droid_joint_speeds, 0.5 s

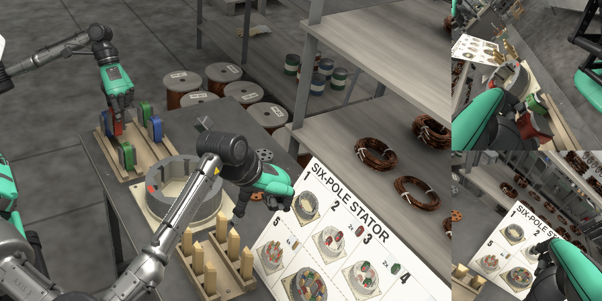R joints 94 74 -65 106 76 -79 31, 535 -338 1075, 0 0 -100, 100 0 0, 72, tips 15 -12 123, 15 106 124, 6 44 75, -10 40 66, -21 39 59. L joints 37 58 -14 105 99 -96 -57, 435 272 946, 0 1 -100, -3 100 1, 20, tips 15 -22 124, 16 -71 125, 6 -44 65, -10 -41 58, -21 -40 53. Torso joints 230. Camera 132 -879 1742, 39 68 -62, 88 -47 4

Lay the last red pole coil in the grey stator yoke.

[0.00, 0.00, 0.00, 0.00, 0.00, 0.00, 0.00, 0.26, 0.000, 0.000, 0.000, 0.000, 0.000, 0.000, 0.000, 0.000, 0.000, 0.000, 0.000, 0.000, 0.000, 0.000, 0.000, 0.13, 0.04, -0.12, 0.57, -0.63, 0.35, 1.74, 0.95, 0.000, 0.000, 0.000, 0.000, -0.002, 0.002, 0.000, -0.002, -0.003, -0.002, -0.003, -0.004, 0.000, -0.001, -0.002, 0.000]
